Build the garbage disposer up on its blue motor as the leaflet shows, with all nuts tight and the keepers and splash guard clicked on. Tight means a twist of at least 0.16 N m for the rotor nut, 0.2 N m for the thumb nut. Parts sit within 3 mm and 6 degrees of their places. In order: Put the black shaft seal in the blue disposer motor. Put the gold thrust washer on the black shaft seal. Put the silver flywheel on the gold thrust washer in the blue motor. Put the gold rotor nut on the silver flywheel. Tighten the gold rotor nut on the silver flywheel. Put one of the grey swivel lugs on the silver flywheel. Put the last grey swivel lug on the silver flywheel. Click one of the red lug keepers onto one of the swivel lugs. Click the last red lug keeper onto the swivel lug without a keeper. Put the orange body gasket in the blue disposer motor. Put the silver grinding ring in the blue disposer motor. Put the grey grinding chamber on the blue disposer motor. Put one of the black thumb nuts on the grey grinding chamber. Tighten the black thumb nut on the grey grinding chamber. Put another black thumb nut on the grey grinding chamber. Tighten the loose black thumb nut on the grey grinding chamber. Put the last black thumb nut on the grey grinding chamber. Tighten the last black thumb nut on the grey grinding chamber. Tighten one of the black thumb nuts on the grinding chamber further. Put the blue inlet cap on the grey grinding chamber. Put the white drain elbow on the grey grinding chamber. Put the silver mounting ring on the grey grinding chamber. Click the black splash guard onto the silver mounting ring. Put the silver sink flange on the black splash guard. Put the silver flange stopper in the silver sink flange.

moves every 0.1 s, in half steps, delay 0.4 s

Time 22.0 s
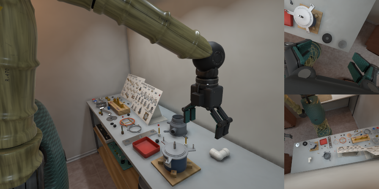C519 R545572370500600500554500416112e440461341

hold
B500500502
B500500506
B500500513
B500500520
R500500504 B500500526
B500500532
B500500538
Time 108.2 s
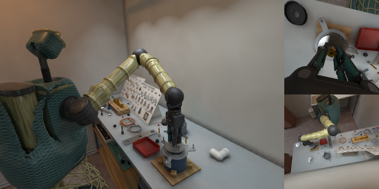C519 R531622429500600500478500598025e492530538

hold
R498500500500492500500e500502500
R500502498500480500500e500496498
R500502498500458500500
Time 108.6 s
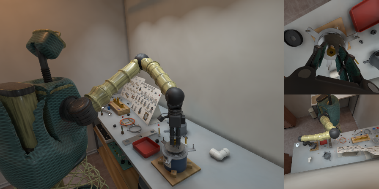C519 R531622430500600500517500599037e493536540

R498500500500428500500e491462486
R498498500500404498500e487452483
R498498500500396500500
R498498500500396500500e483442473
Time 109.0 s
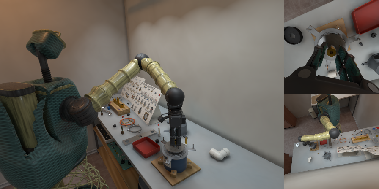C519 R531623430500600500506500600037e493536540

R500498500500398500500
R498498502500398500500e480440467
R498496502500398500500
R498496500500398500500e480438459
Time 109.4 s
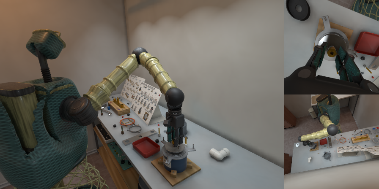C519 R531623429500600500432500573037e490522534

R500498500500396500500
R500500500500396500500e480438449
R500498500500396500500
R498498500500398500500e473436439
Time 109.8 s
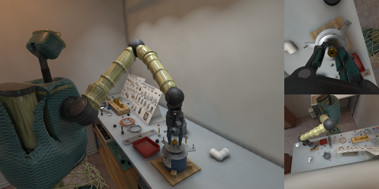C519 R531622430500600500400500504037e486508526

R498498500500398498500
R498498500500396498500e473438427
R500498500500396500500
R500500502498398500500
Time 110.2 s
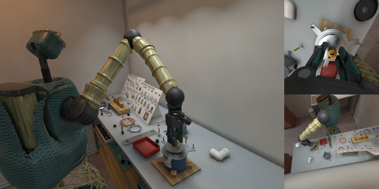C519 R531622429500600500427500432037e481494513

R500500502498398500500
R498498500500396500500e472454409
R498498500500398500500
R498498500500398500500e476466409
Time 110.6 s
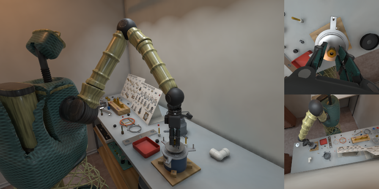C519 R531623430500600500497500400037e475481495

R498498502500398500500
R500498500500398500500
R500500500500398500500e478482409
R500500500500398500500e480488419
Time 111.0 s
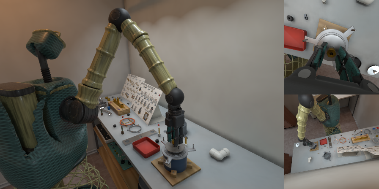C519 R531623430500600500569500427037e469472474

R500498502500398500500e488494451
R498498502500418500500e495498482
R498500502500458500500
hold
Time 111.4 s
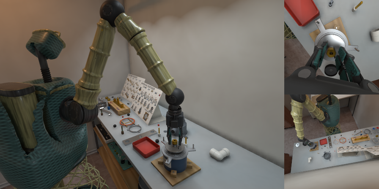C519 R531623429500600500600500497037e464468454

hold
hold
R498498500500502500475
hold
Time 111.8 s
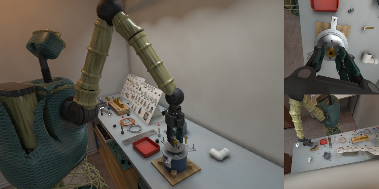C519 R531623430500600500594500535037e464468451

hold
hold
R502500502500520500500e505502524
R500500502500562498500
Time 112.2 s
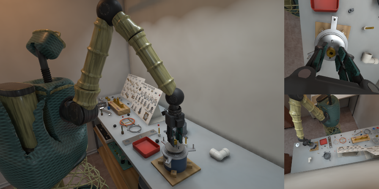C519 R531622429500600500594500534025e463467451

R500500502500594498500e520512587
R500500502498604500500
R502500502498606500500
R500500502498606500500e527532603
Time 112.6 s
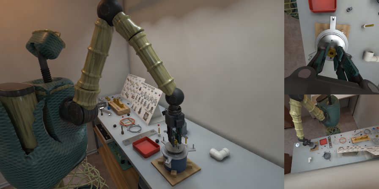C519 R531622429500600500599500514025e464468457

R500500502500606500500e529540609
R500498502500606502500
R500498502498606502500
R500498500498604502500e529558601
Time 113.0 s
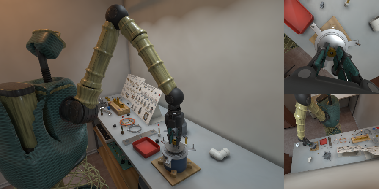C519 R531622429501600500579500439025e470473478

R500498502498604500500
R500498502498606500500e528568593
R500500502500606500500e530572587
R500500502500606500500
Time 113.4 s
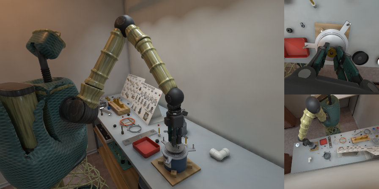C519 R531623429500600501510501401025e476483499

R500500502500604500500e525572571
R500500502500604502500
R500500504498606502500e523572557
R500498502498606500500e521570553
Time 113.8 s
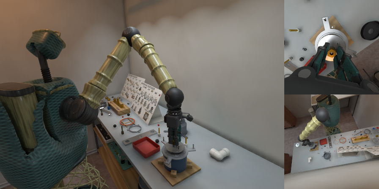C519 R531623429500600500435501424025e482498516

R500498502500604500500e520568545
R500498502500604500500
R502498502500606500500e518564535
R502498502500606500500
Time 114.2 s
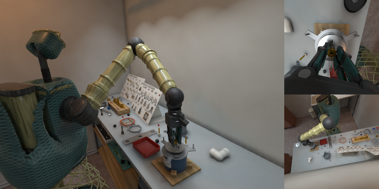C519 R531623429500600500400500494025e487513529

R502498502500604500500e517560527
R502498502500606500500
R502498502500606500500e515560521
R502498502500604500500
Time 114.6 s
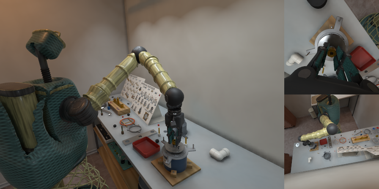C519 R531623429500600500420500560024e490524535

R502498502500584500514e509542516
R500498502500542498512
R500498500500512500500
hold
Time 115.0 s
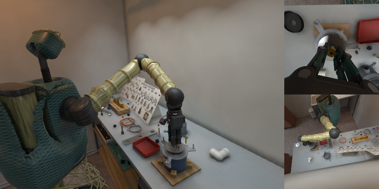C519 R531623429500600500498500600024e494539541

R498500498500494500500
R498502500500480500500
R498500500500458500500e496482494
R498498500500426500500
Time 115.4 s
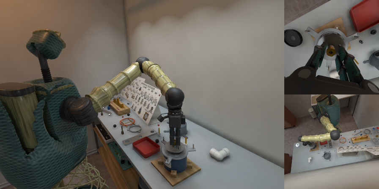C519 R531622430500600500517500599037e495542542

R498500500500404500500e487452487
R498498500500398500500e489454482
R500498500500396498500
R500498502500396498500e483442477
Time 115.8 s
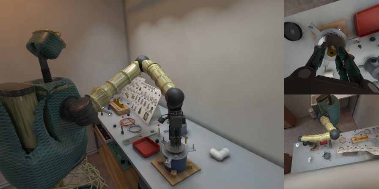C519 R531623430500600500484500599037e494537540

R498498500500396500500
R498498500498396500500e483444471
R500500500498398500500
R500500502500398500500e482442465
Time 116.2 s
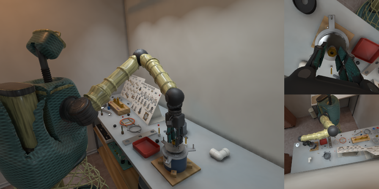C519 R531623430500600501419500558037e491525536

R498498500500398500500
R498498500500398500500e478438455
R498498500500398500500
R500498500500398500500e477436443
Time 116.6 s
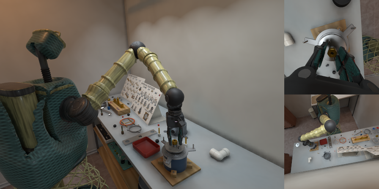C519 R531623430500600500401500483037e487512528

R500498498500398500500
R500498500500396500500e475438433
R498498500500396500500
R498498502500398498500e470442423
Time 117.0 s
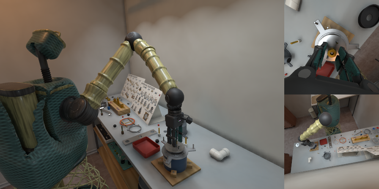C519 R531623430500600500434500425037e483501520

R500498500500398498500
R500498500498398500500
R498498500498398500500e474454411
R498498502500398500500
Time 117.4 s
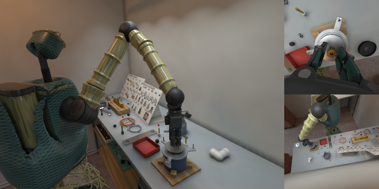C519 R531623429500600501517500401037e476484500

R498500500500396500500e475466405
R500500500500396500500
R500498500500398500500e478478409
R498498500500398500500
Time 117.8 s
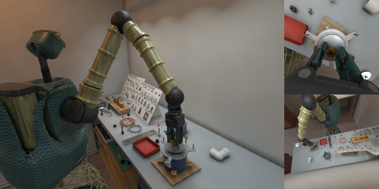C519 R531623429500600500575500434037e472476485

R498500500500418500500
R500500500500460500500
R500500502500490500500
hold
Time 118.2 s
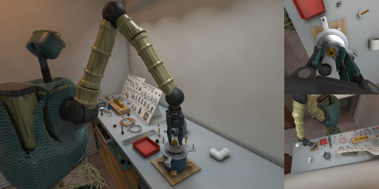C519 R531623429500600500598500518037e465468458

R498498500
hold
R498500500500502500475
Re502500508
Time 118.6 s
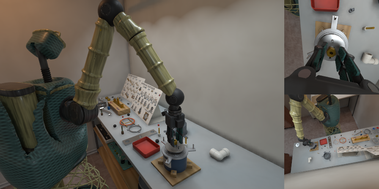C519 R531623430500600500593500536037e464468453

R500498500500500500500
hold
R500498500500504500500
R500498502500540500500
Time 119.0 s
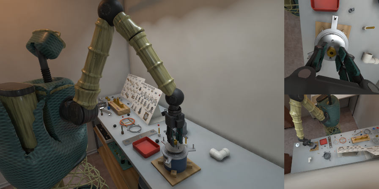C519 R531623429500600500594500535025e465468454

R498498502500582500500e514512575
R500498502498602500500
R500498502498606500500e523524605
R500498502498606500500
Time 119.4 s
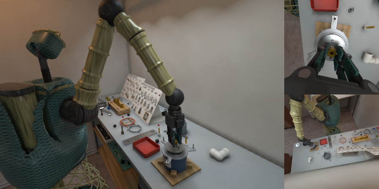C519 R531623429500600500597500523025e465468457

R500498500498606500500e527538607
R500498500498606500500e529546609
R500498502498606500500
R500498500500606500500e529558603
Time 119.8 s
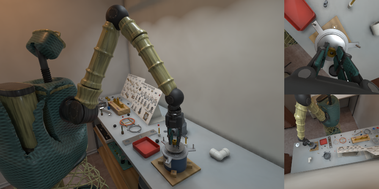C519 R531623429500600500584500446025e470473477

R500498500500606500500
R500498502498606500500e528568593
R500498500498606500500
R500498502498606502500e528572579
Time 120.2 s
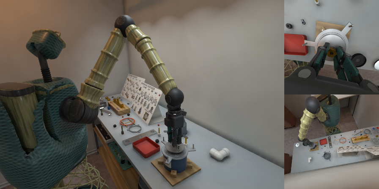C519 R531623429500600501519501402025e476484499

R500496500498606502500e525576573
R500496502498606500500e523574565
R500498500498606500500e523572557
R500496500500606500500e522570551
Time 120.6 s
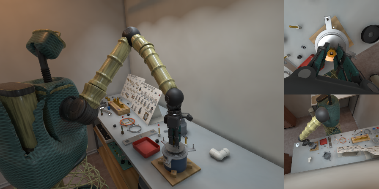C519 R531623429500600501442500419025e482498517

R500496500500606500500
R500496502498606500500e516566541
R500496502498606500500e516568539
R500496502500606500500e517564531
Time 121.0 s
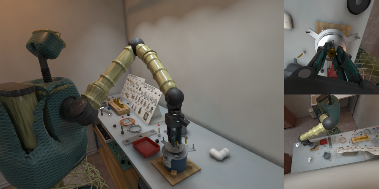C519 R531623429500600501401500486025e488514529

R500496502500606500500
R502496500500606500500e513556523
R502496500500606500500e515558521
R502496500500606500500e515556517
